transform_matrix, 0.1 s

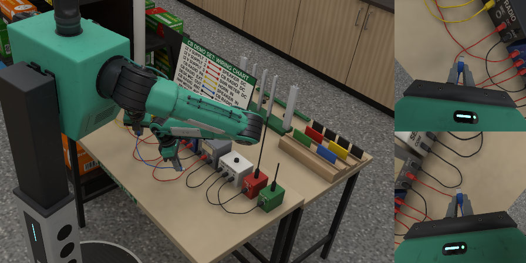R 360 -202 101, 17 -30 -94, -86 -51 1, 14. L 419 68 101, 28 19 -94, 56 -83 0, 14. Base. Camera -738 -1046 1335, 65 46 -60, 61 -79 7
right matrix: 0.485 -0.857 0.173 0.360 -0.804 -0.515 -0.298 -0.202 0.345 0.006 -0.939 0.101; gripper: 0.014
left matrix: 0.776 0.565 0.282 0.419 0.530 -0.825 0.194 0.068 0.342 -0.001 -0.940 0.101; gripper: 0.014
base: 0.000 0.000 0.000

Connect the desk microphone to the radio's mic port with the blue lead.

right matrix: 0.571 -0.793 0.212 0.385 -0.745 -0.609 -0.273 -0.154 0.346 -0.002 -0.938 0.100; gripper: 0.000
left matrix: 0.831 0.467 0.303 0.440 0.438 -0.884 0.161 0.098 0.344 -0.001 -0.939 0.100; gripper: 0.000
